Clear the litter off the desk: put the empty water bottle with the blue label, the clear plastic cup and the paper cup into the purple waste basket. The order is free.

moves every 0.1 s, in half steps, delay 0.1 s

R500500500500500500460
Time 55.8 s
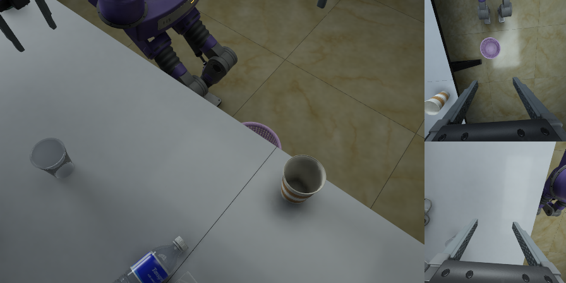C561 R398643398500600500562500578080e450573488 L567630417500600500562500578080e518596500

R518502489500498498500 L512500515
R546506472497498497500 L530500538
R572506459495496495500 L547500556
R587508453495494495500 L559500568
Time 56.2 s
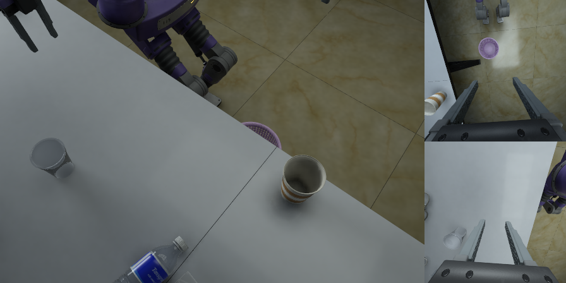C561 R407644393502600498561500579040e448573488 L573630425500600500563500578080e518591506

R595508451494494493500 L563500575
R597508452494496493500 L563500577
R597508452494496493500 L563500575
R598508454494494493500 L562500573
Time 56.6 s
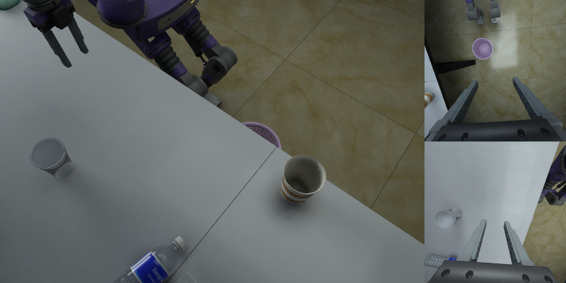C561 R428646382506600495558501582040e444572487 L587630441500600500563500578080e520587515

R598506456494494491500 L556500566
R598506456492494492500 L548500560
R599506458492494494500 L542500551
R601506460494496493500 L535500541
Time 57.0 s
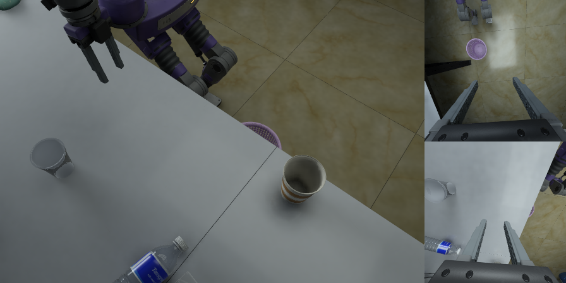C561 R450647373511599490554502584040e441571482 L598630455500600500563500578080e522586519

R601506460494496493500 L523500525
R599506460492494494500 L509500510
R600506462492494492500
R602506462494494491500
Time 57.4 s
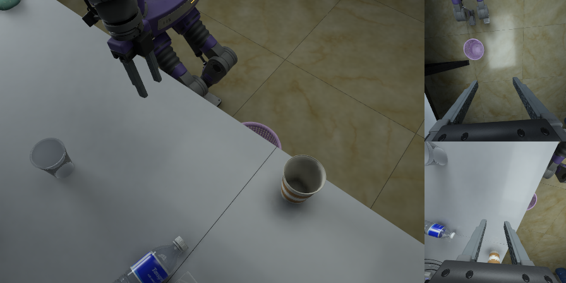C561 R472649364516598486551504586040e441571474 L601630458500600500563500578080e523586520

R602506462494494493500
R600508462492494494500
R600508464492496494500
R600506464494496493500
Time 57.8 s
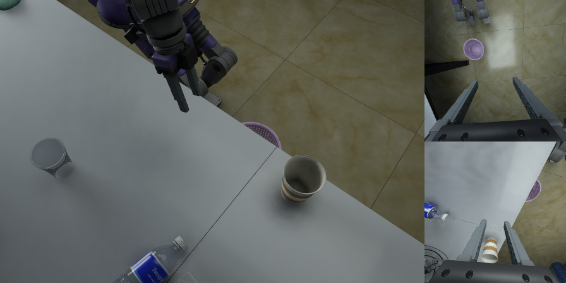C561 R494650356520596482548506588040e445574463 L601630458500600500563500578080e523586520

R600508462494494493500
R599510460492494494500
R600510462492494494500
R602510462492496494500
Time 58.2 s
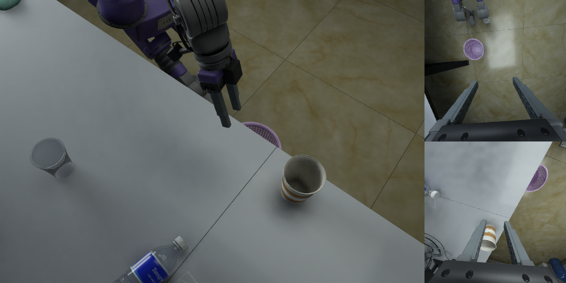C561 R516652348525594479544508589040e452579452 L601630458500600500563500578080e523586520

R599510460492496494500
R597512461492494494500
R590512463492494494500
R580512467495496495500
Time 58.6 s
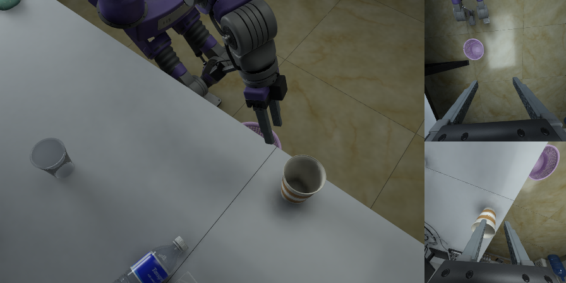C561 R537655339530592475541512590040e461588441 L601630458500600500563500578080e523586520

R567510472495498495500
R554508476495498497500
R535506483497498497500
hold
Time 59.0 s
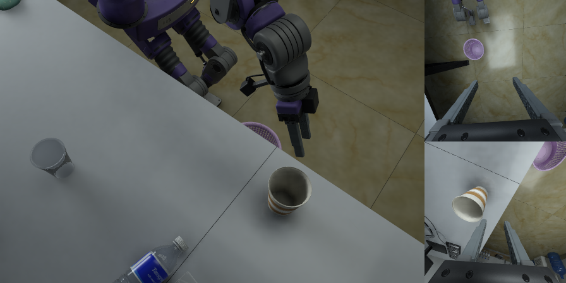C561 R549657334532591473540513591040e468596434 L601630458500600500563500578080e523586520

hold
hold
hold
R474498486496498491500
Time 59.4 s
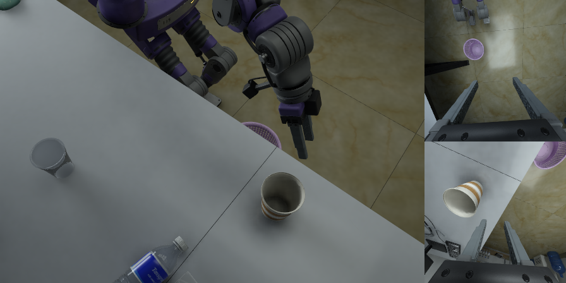C561 R550657334533591473540513591040e468596434 L601630458500600500562500578080e523586520

R448496474492496484500
R439496470491496480500
R447500472491498482500
R466512472494498485500
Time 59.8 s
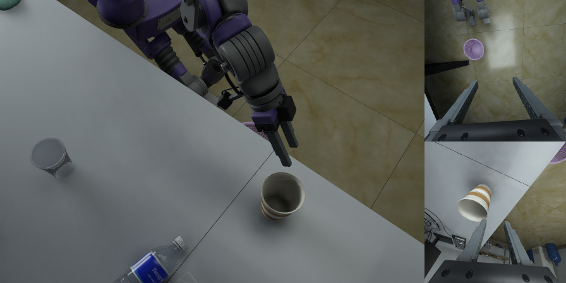C561 R538656328545583468539514591040e460589438 L601629458500600500562500578080e523586520

R485526473495498489500
R506538476
R524544479500500498460
R529542482500500500500
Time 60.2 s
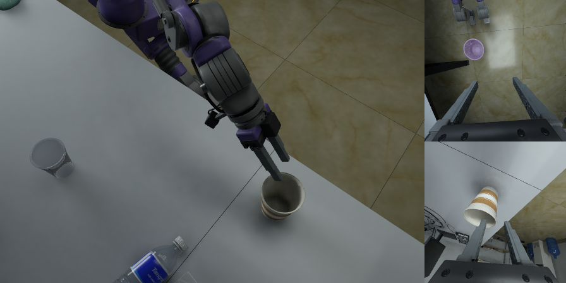C561 R539664322550580467539513591039e460593434 L601630458500600500563500578080e523586520

R521534486
R511518493
R501506498
hold
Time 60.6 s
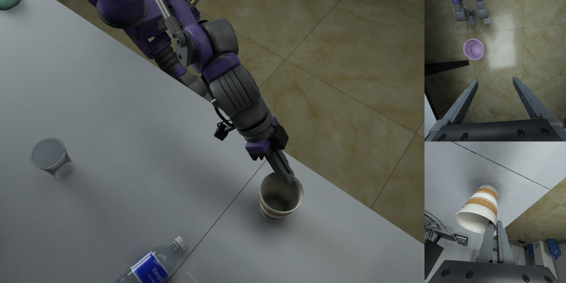C561 R541668321550580466539514591005e462596431 L601629458500600500563500578080e523586520

hold
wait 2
R500478500
R500450502
R499430513
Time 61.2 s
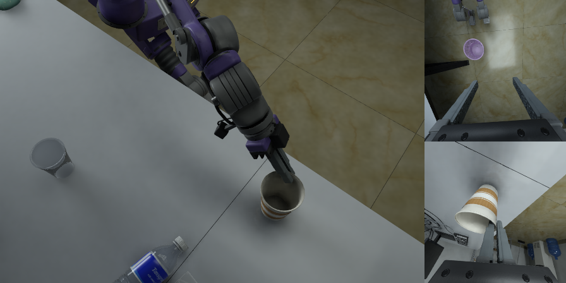C561 R542663321549580467539514591005e462595432 L601630458500600500562500578080e523586520

R500420525
R502430539
R503448543
R501472529
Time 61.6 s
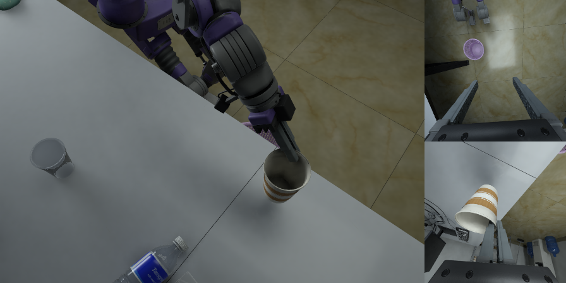C561 R542648328549580466539514591005e459588439 L601630458500600500563500578080e523586520

hold
R500500500
hold
R503500505
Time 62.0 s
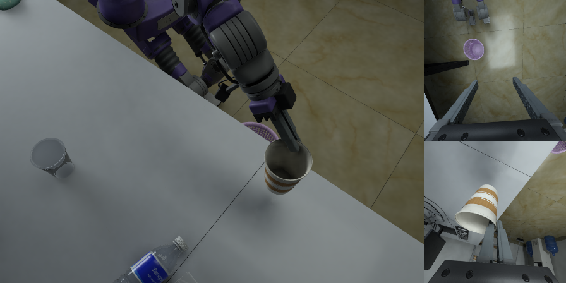C561 R542647329550580467539514591005e459588440 L601630458500600500563500578080e523586520

R514504538500492506500
R525510574497484513500
R533514595498478515500
R532518601498476515500
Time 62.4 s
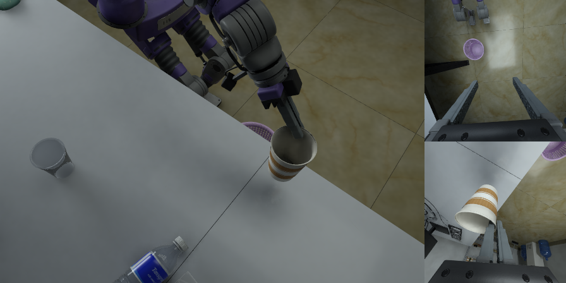C561 R547649343547583470529518594005e459584446 L601630458500600500563500578080e523586520

R530524602500476515500
R530530602500476515500
R526538601500476515500
R521546598500476515500
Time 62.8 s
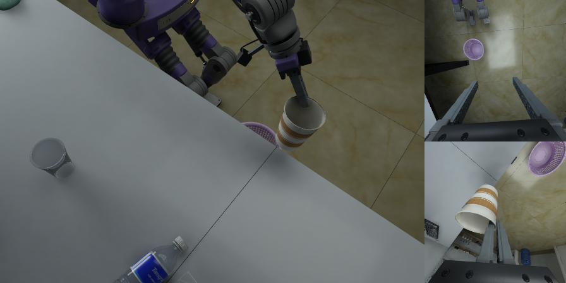C561 R553656365542588477509521597005e457580455 L601630458500600500563500578080e523586520

R516556593502474514500
R512566586501474512500
R505576577501474512500
R497584569501474512500
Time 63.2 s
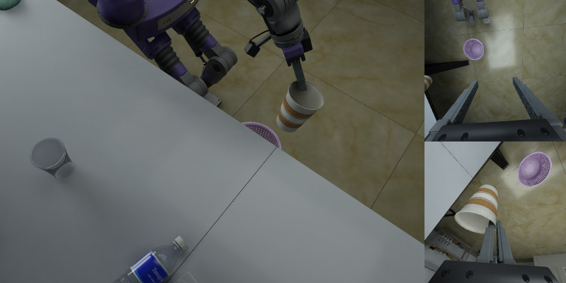C561 R555670384537592485488521597005e458579458 L601630458500600500563500578080e523586520

R493590562503474512500
R489594554503474512500
R486596549503474512500
R485598545502474510500
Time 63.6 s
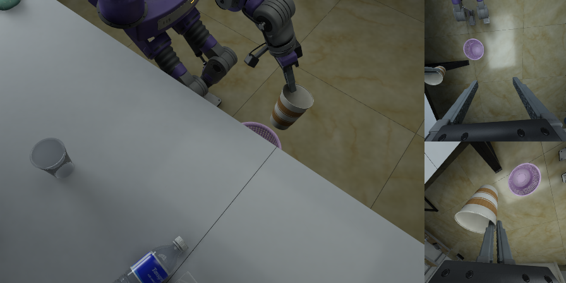C561 R553691397532595493467518593005e462582456 L601630458500600500563500578080e523586520

R485598545502474510500
R485598545502474510500
R487598545504472509500
R489598544504472507500
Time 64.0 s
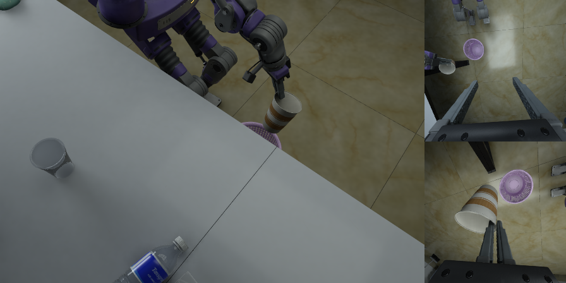C561 R550713407526596501448514584005e471588451 L601630458500600500563500578080e523586520

R489598544504474507500
R488596549504474507500
R490594550506474507500
R492588548506474507500
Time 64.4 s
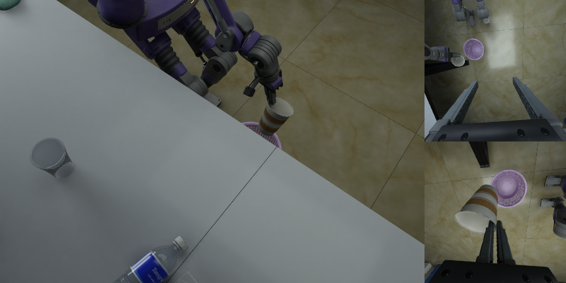C561 R548734417521597508432508573005e482599446 L601630458500600500563500578080e523586520

R494578543505478505500
R497562538503482503500
R497536521502490501500
hold
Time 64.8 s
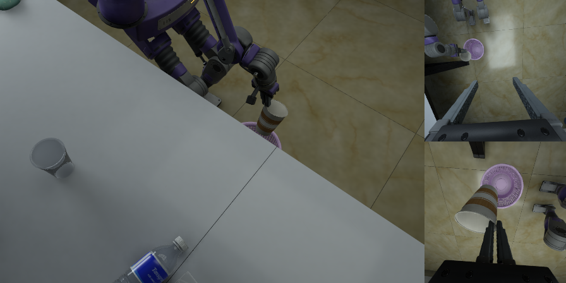C561 R547748425517598513423505563005e489609444 L601630458500600500563500578080e523586520

R500500500
hold
hold
R500506500e500506500 L500506500e500506500
R500518500e500516500 L500518500e500518500
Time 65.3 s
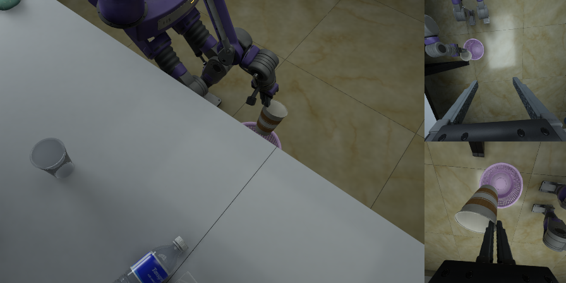C561 R547748425517598514423505563005e489609443 L601630458500600500562500578080e523586520

R500530500e500528500 L500530500e502530500
R500538500e500538500 L500540500e500538500
R500548500e502546500 L500550500e500542500
R500554500e505550497 L500554500e500542500
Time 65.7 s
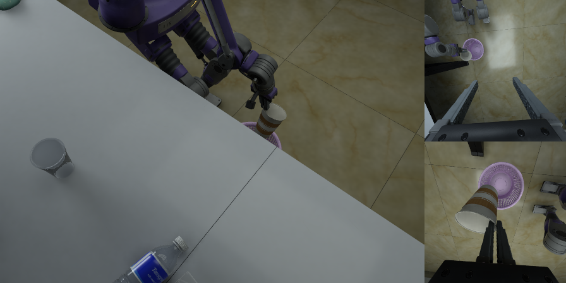C561 R546755425517598514423504563005e489618443 L601638458500600500563500578080e522594520

R500552500e503548497 L502550500e502544500
R500546500e502544500 L501544498e503546497
R500542500e500540500 L500542498e503546497
R502540500e500540500 L500542500e503546497
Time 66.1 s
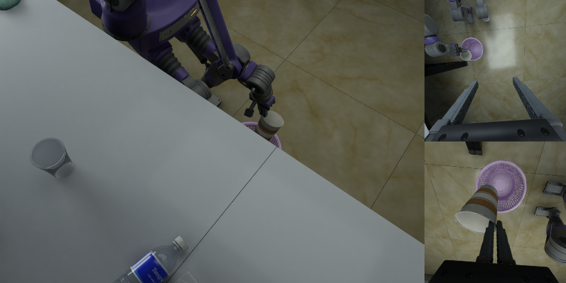C561 R546767425517598514423504563005e490628443 L601648458500600500562500578080e523604520

R502544500e501542498 L500544500e503546497
R500544500e501542498 L500544500e503546497
R500542500e501540498 L500544500e503544497
R500542500e501540498 L500542500e501544498
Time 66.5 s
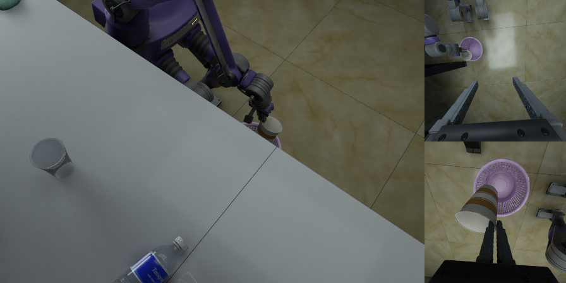C561 R547776425517598514423504563005e490637442 L601658458500600500562500578080e523614520

R502540500e503540497 L500540500e501542498
R502542500e503540497 L500540500e500538500
R500538500e503536497 L500538500e498534500
R500534500e503532497 L499536502e499530502
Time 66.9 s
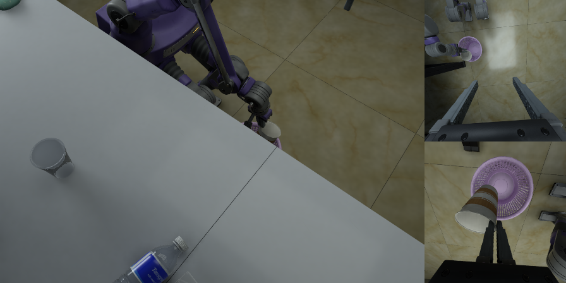C561 R547786425517598514423505563005e491645442 L601667458500600500563500578080e523623520

R500530500e501528498 L499530502e499528502
R498522500e502520500 L498520500e498518500
R498512500 L500510500e498508500
L500504500
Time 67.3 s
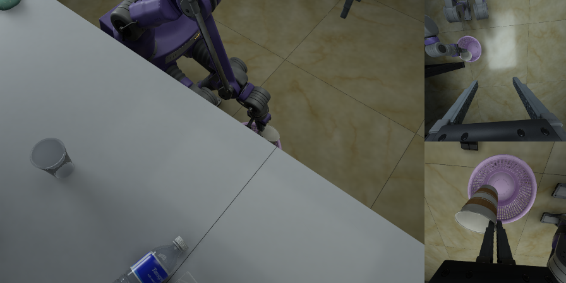C561 R547791425517598514423505563005e491650441 L601673458500600500562500578080e522626520

hold
L500502500
hold
R500504500500498500500
R500528500
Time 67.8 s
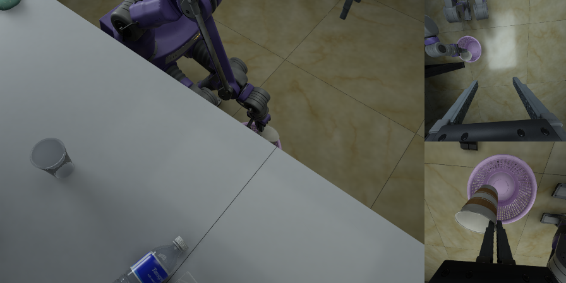C561 R547792425517598514422505563005e491650441 L601673458500600500563500578080e522626520

R500560500
R500582500
R500590500
R500594500
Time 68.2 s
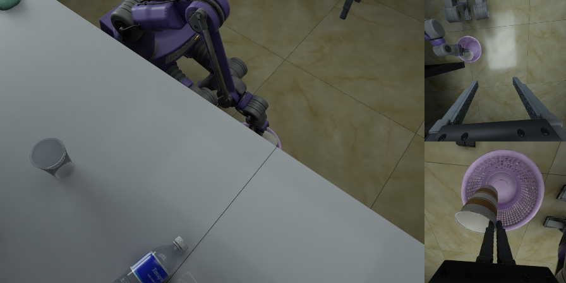C561 R547808425517598514422505562005e498664437 L601673458500600500562500578080e522626520

R498594500
R498594500
R500594500
R500592500
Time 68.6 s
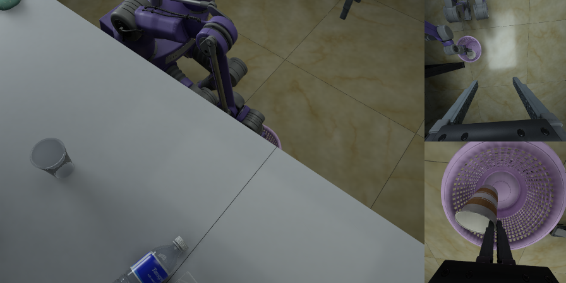C561 R547829425517598514422505562005e503684434 L601673458500600500562500578080e522626520

R500586500
R500576500
R500566498498500500519
R500554498
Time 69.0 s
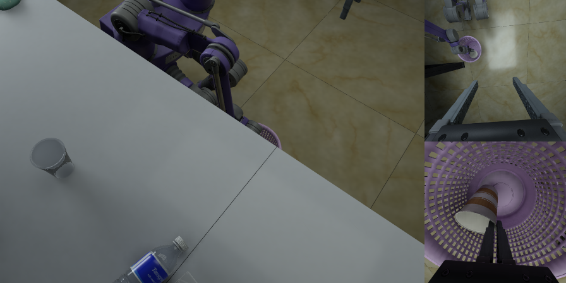C561 R546846425517598514422505562005e505701433 L601673458500600500563500578080e522626520

R500542500
R500524500
hold
hold
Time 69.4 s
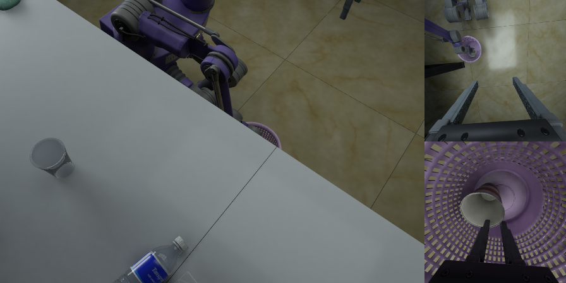C561 R546852425517598513422505562024e505707434 L601673458500600500563500578080e522626520

hold
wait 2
R500466500
R500430500
R500408502
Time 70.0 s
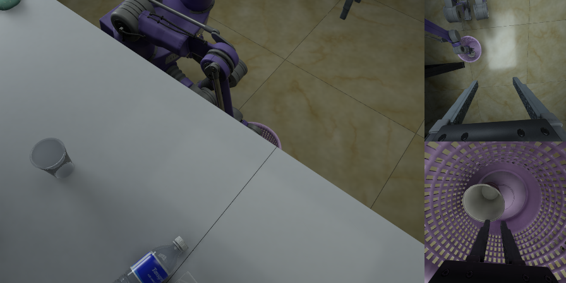C561 R546844425517598513422505562024e505699433 L601673458500600500562500578080e522626520

R500398500
R496392499500502502500
R491392498500506502516
R483396496500512502500
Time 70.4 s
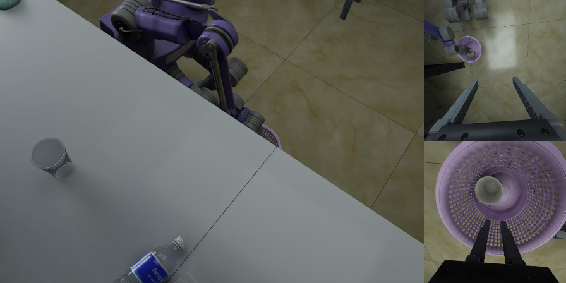C561 R545821425516598513423504564024e502676435 L601673458500600500563500578080e522626520

R474398494501516504500
R470398495501520506500
R470398495500522506500
R470396495500522506500
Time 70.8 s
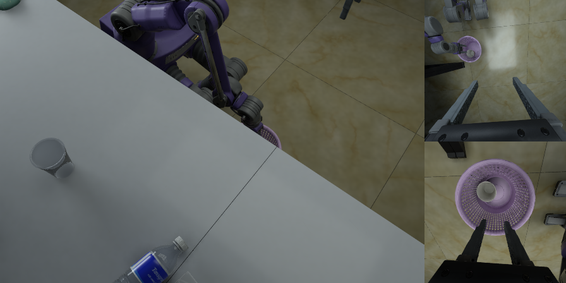C561 R539798424514598511433501574040e493654439 L601673458500600500562500578080e522626520

R470396497500522506500
R471398499500522506500
R473398499500522506500
R473396499500522506500
